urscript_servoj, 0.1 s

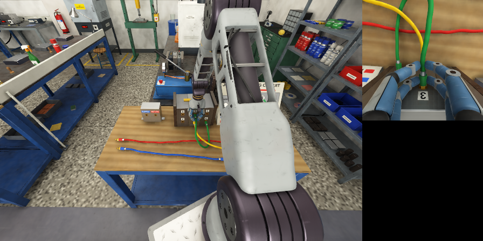R joints 20 50 99 0 32 -90, 709 -197 945, -1 0 -100, 35 94 0, 6, tips 18 -10 148, 18 11 147, -18 14 146, -18 -13 145. Torso joints 572. Base. Head -25 45. Camera 174 156 1547, 64 -30 -71, -42 -91 0
servoj([0.3516, 0.8678, 1.7340, 0.0019, 0.5526, -1.5647])
rq_move(244)
set_thumb([0.018, -0.010, 0.148])
set_index([0.018, 0.011, 0.147])
set_middle([-0.018, 0.014, 0.146])
set_ring([-0.018, -0.013, 0.145])
set_torso([0.572])
set_base([0.000, 0.000, 0.0000])
set_head([-0.4367, 0.7850])

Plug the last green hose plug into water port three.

servoj([0.3520, 0.8738, 1.7107, 0.0014, 0.5514, -1.5664])
rq_move(255)
set_thumb([0.018, 0.020, 0.131])
set_index([0.018, -0.026, 0.123])
set_middle([-0.018, -0.021, 0.125])
set_ring([-0.018, 0.021, 0.126])
set_base([0.000, 0.000, -0.0002])
set_head([-0.4390, 0.7848])
